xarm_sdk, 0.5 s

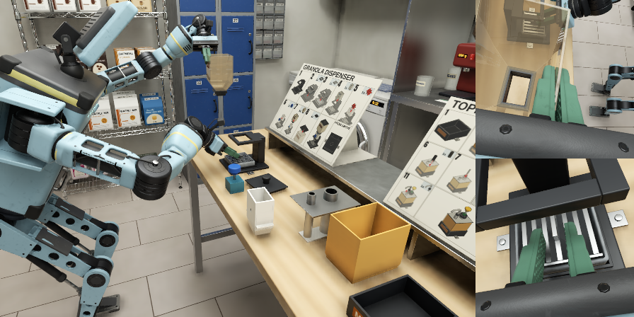R 669 -46 54, 79 13 -59, 16 -99 0, 22. L 620 269 366, 0 -74 -67, -100 -1 1, 3. Base. Camera 438 -1143 542, 20 89 -41, 98 -22 0
right.set_servo_cartesian([669.3, -46.4, 54.2, 179.8, -53.6, 9.3])
right.set_gripper_position(172)
left.set_servo_cartesian([619.5, 269.4, 365.8, 179.2, -48.1, -88.6])
left.set_gripper_position(21)
base.move(0.0, 0.0, 0.0)

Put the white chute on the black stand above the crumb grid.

right.set_servo_cartesian([617.4, -63.1, 96.9, 180.1, -53.4, 6.4])
right.set_gripper_position(481)
left.set_servo_cartesian([618.8, 269.4, 366.7, 179.5, -48.2, -88.9])
left.set_gripper_position(0)
base.move(0.0, 0.1, 0.0)
